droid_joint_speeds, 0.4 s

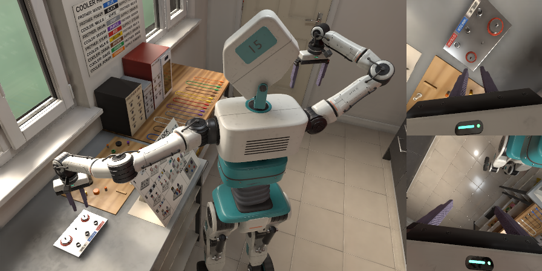R joints -4 124 33 107 -49 102 -146, 330 -345 417, 0 0 -100, 0 100 0, 128. L joints 90 120 -110 69 95 -74 -37, 58 751 62, -6 -2 -100, -24 97 0, 37. Torso joints 395. Base. Camera -815 407 1156, 74 -16 -65, -19 -98 3

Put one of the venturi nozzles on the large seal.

[0.00, 0.00, 0.00, 0.00, 0.00, 0.00, 0.00, 0.00, -0.03, -0.27, 0.02, -0.16, -0.05, -0.06, -0.59, 0.76, 0.000, 0.000, 0.000, 0.000]
